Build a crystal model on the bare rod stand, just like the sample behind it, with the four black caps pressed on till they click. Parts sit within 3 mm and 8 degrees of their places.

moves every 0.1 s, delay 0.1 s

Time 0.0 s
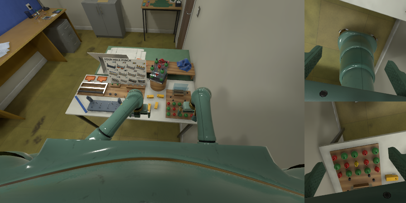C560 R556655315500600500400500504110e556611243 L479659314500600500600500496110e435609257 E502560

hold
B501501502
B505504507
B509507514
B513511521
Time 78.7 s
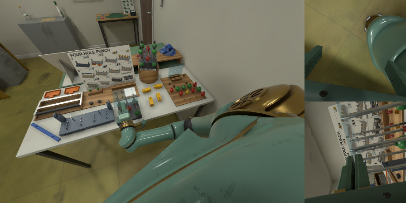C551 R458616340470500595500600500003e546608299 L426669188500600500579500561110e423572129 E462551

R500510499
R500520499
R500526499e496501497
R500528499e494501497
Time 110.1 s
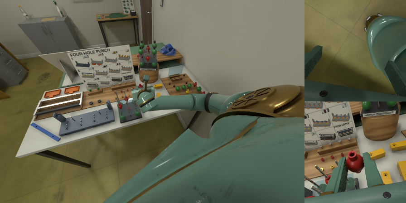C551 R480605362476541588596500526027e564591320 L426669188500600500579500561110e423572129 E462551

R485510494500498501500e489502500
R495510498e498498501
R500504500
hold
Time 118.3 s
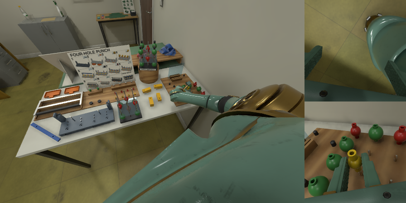C551 R570641396560541569575501434022e584587313 L426669188500600500579500561110e423572129 E462551

R457479485500489499500
R451484483500487499500
R449484482500486500500
R450485482500487500500
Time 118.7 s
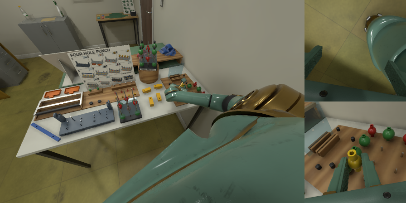C551 R554631390549541577584500446022e586586313 L426669188500600500579500561110e424572129 E462551

R450484483501487500500
R450484482501487500500
R451485481500487500500
R450485481500486500500e484506504
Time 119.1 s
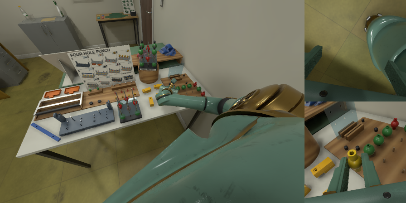C551 R532624382533541585593500463022e581590312 L426669188500600500579500561110e424572129 E462551

R450485481500486500500e482506506
R451485482500487500500e480507505
R451486482500487501500e478507504
R450485482500486501500e476505504
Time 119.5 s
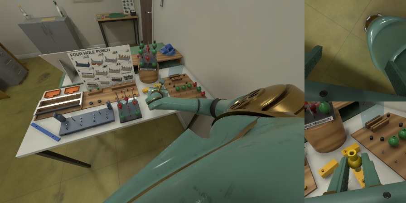C551 R511617374516541590598499482022e573593314 L426669188500600500579500561110e423572129 E462551

R451486482500487500500e475504505
R451485482500487500500
R450485481500486500500
R450485480500486501500
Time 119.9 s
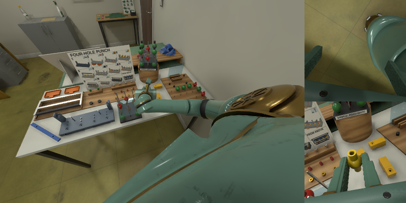C551 R489611367498541591600500502022e561596316 L426669188500600500579500561110e423572129 E462551

R451486480500487501500
R452488481500487500500
R455491482500487500500
R469502487500491500500
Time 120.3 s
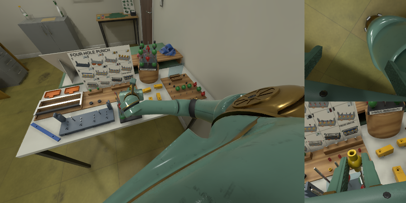C551 R467605358481541589598500521022e548596317 L426669188500600500579500561110e423572129 E462551

R485512493
R496511498500498501500
hold
hold
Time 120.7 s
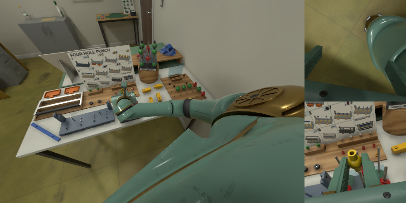C551 R458608355473541587596500530022e544596318 L426669188500600500579500561110e424572129 E462551

hold
hold
R501501499
R501503499
R501504499
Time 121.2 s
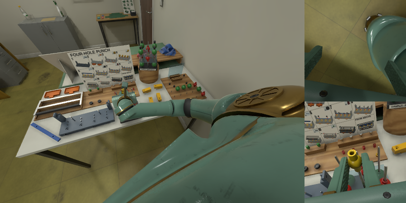C551 R459608355472541587595500530022e544596318 L426669188500600500579500561110e423572129 E462551

R501505500
R501506500
R500506500
hold
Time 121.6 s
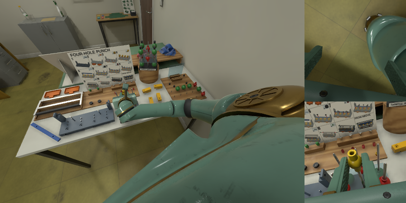C551 R459610355473541587595500530022e545596317 L426669188500600500579500561110e423572129 E462551

hold
hold
R501512500
R501526500
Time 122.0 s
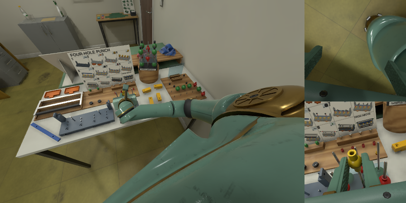C551 R459611355473541587595500530022e545596317 L426669188500600500579500561110e423572129 E462551

R500536500e501501498
R500540500e499502498
R500536500
R501530499
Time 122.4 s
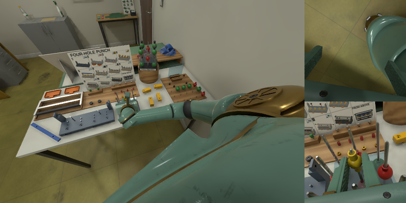C551 R459625355473540587596500530022e545597316 L426669188500600500579500561110e423572129 E462551

R501521499
R500515499500500500515
R500507500499500500513
hold
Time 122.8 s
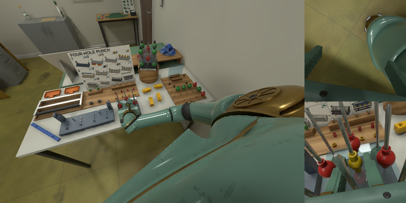C551 R459635355473540587595500530037e544599314 L426669188500600500579500561110e423572129 E462551

hold
hold
hold
R500485500
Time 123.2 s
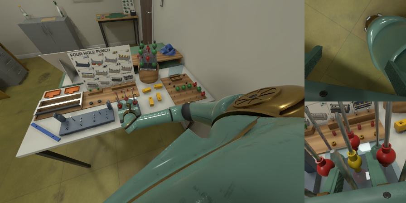C551 R459636355473541587595501530035e544599315 L426669188500600500579500561110e423572129 E462551

R500470500
R501457501
R502451501
R504448501500501499500e499494507
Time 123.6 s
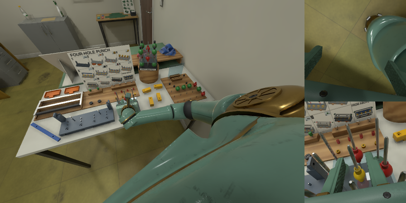C551 R459622355472541587595501530035e546598316 L426669188500600500579500561110e423572129 E462551

R510451503500504499504e499496505
R527471509499509499500
R545494514497514499500
R554507516496517500500
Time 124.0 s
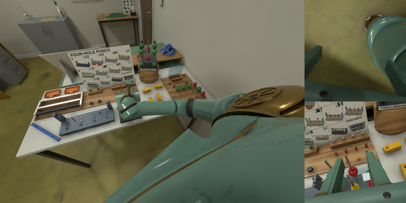C551 R467607357480543588598500522039e547596318 L426669188500600500579500561110e424572129 E462551

R556511516496518500500
R556512516496518499500
R556512515496518499503
R556513515495518500500
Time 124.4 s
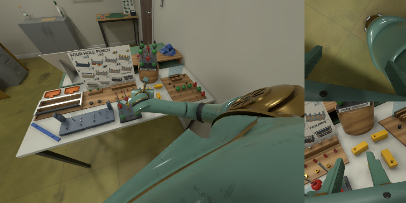C551 R491611364502549587600500497039e559599313 L426669188500600500579500561110e423572129 E462551

R556513514496517501496e525499491
R556513514496517501500e525497492
R556512514496518500500e522497492
R555513514495518501500
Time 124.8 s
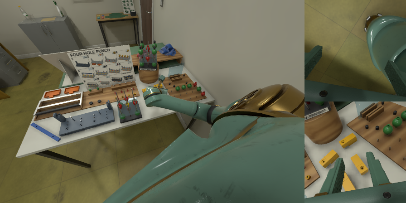C551 R515616370522555581596501473038e570599309 L426669188500600500579500561110e423572129 E462551

R554513513495518501500
R554513513496518501500
R554513513496517502500
R554513513496517502500
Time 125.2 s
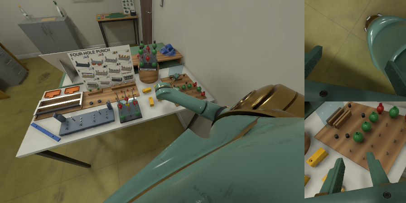C551 R537622375540560569586500449038e578597306 L426669188500600500579500561110e423572129 E462551

R554512512496517502500
R554512512497517503500
R553511512497517503500
R552511512497517503500
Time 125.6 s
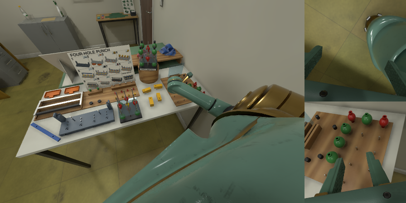C551 R561627381553565554571500430038e585594304 L426669188500600500579500561110e423572129 E462551

R552511512497517503500
R551511511497517503500
R551511511498517504500
R549511512498516504500
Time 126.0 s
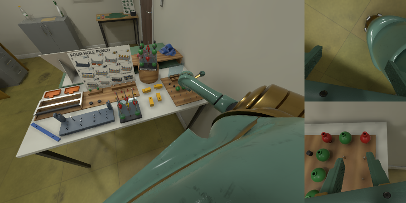C551 R583632386561570536551500414038e589590306 L426669188500600500579500561110e423572129 E462551

R547510512498515503500
R536507509499512503500
R525505506500508502500
R512502503500504501500
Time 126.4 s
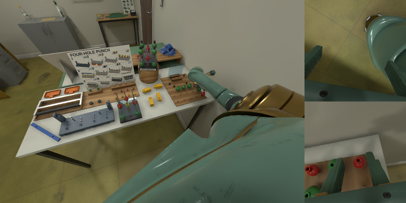C551 R601636390563574522532500405038e589586310 L426669188500600500579500561110e423572129 E462551

hold
R500499500
hold
R500501500
R499509499
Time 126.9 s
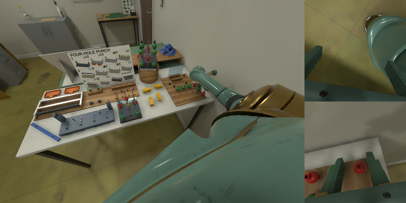C551 R603636390564575520530500405038e589585311 L426669188500600500579500561110e423572129 E462551

R499519498
R500527498
R500530499
R500525500
